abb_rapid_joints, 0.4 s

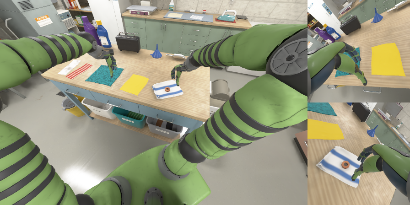R joints -116 16 -143 129 13 23 -34, 450 -422 123, -3 0 -100, 99 -13 -3, 61, tips 18 21 147, 23 96 144, 6 96 144. L joints -29 33 3 83 -31 40 19, 670 -49 188, 0 0 -100, -90 43 0, 65, tips 15 -1 145, 23 -81 144, 6 -82 144. Torso joints 403. Camera 39 -34 608, 54 -27 -80, -45 -89 0
T_ROB_R: MoveAbsJ [-115.9,16.4,-143.0,128.7,13.2,22.6,-33.7], vmax, fine, tool0;
T_ROB_R: g_MoveTo 60.5;
T_ROB_R: Set_thumb [17.9,20.6,146.8];
T_ROB_R: Set_index [22.6,96.3,143.9];
T_ROB_R: Set_middle [5.8,95.9,143.7];
T_ROB_L: MoveAbsJ [-28.6,33.0,2.9,82.8,-30.9,40.0,19.2], vmax, fine, tool0;
T_ROB_L: g_MoveTo 65.1;
T_ROB_L: Set_thumb [14.9,-1.4,145.1];
T_ROB_L: Set_index [23.1,-81.3,143.6];
T_ROB_L: Set_middle [6.1,-81.7,143.5];
Set_torso [403.2];

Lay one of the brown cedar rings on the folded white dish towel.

T_ROB_R: MoveAbsJ [-109.5,23.6,-145.6,124.0,25.3,35.0,-47.8], vmax, fine, tool0;
T_ROB_R: g_MoveTo 60.6;
T_ROB_R: Set_thumb [17.9,20.4,146.0];
T_ROB_R: Set_middle [5.9,96.1,143.7];
T_ROB_L: MoveAbsJ [-28.6,33.1,2.9,82.8,-31.0,39.9,19.3], vmax, fine, tool0;
T_ROB_L: g_MoveTo 65.7;
T_ROB_L: Set_thumb [14.9,-0.3,144.6];
T_ROB_L: Set_index [23.1,-81.4,143.4];
T_ROB_L: Set_middle [6.1,-81.9,143.6];
